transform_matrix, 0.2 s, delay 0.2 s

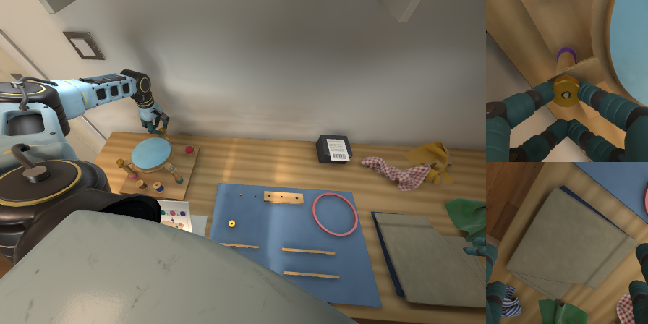R 377 -440 282, 0 0 -100, 50 87 1, 112, tips 19 -66 131, 19 66 131, -19 66 131, -19 -66 131. L 416 607 141, 1 8 -100, -99 10 0, 13, tips 19 14 130, 19 -16 131, -19 -4 130, -19 5 129. Base. Head 29 57. Camera 112 32 718, 47 26 -84, 48 -88 0
right matrix: -0.868 0.497 0.004 0.377 0.497 0.868 0.004 -0.440 -0.002 0.006 -1.000 0.282; gripper: 0.112; thumb: 0.019 -0.066 0.131; index: 0.019 0.066 0.131; middle: -0.019 0.066 0.131; ring: -0.019 -0.066 0.131
left matrix: -0.102 -0.995 0.009 0.416 -0.991 0.103 0.083 0.607 -0.083 -0.001 -0.997 0.141; gripper: 0.013; thumb: 0.019 0.014 0.130; index: 0.019 -0.016 0.131; middle: -0.019 -0.004 0.130; ring: -0.019 0.005 0.129
base: 0.000 0.000 0.000
head: 0.500 1.000

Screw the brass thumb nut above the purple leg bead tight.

right matrix: -0.868 0.497 0.004 0.378 0.497 0.868 0.003 -0.440 -0.002 0.004 -1.000 0.282
left matrix: -0.103 -0.995 0.009 0.417 -0.991 0.103 0.088 0.608 -0.088 0.000 -0.996 0.137; gripper: 0.033; thumb: 0.018 0.025 0.131; index: 0.019 -0.025 0.131; middle: -0.019 -0.025 0.131; ring: -0.019 0.025 0.131
head: 0.499 0.998
